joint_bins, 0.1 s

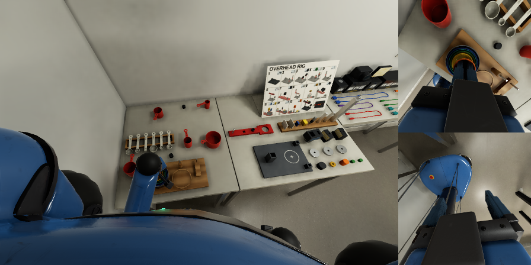R joints 0 -55 144 0 -89 0, 123 -215 54, 0 0 -100, 0 -100 0, 94. L joints -3 -28 143 -12 -105 48, 285 252 107, 17 20 -97, 77 -64 0, 11. Torso joints 716. Base. Head 12 58. Camera 98 14 807, 52 11 -85, 21 -98 0

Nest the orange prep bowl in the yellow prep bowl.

128 128 128 128 128 128 255 127 128 126 127 128 130 54 128 128 128 128 128 128
